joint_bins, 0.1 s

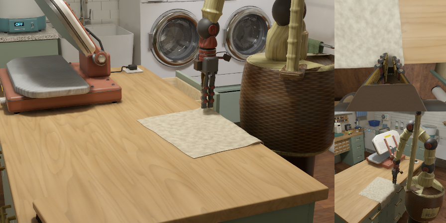R joints -46 4 42 120 0 13 1, 274 251 943, 0 1 -100, 71 -71 0, 14. Torso joints 338. Camera -306 1965 1505, 37 -87 -32, -92 -40 0

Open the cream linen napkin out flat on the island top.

120 133 125 120 128 134 134 99 128
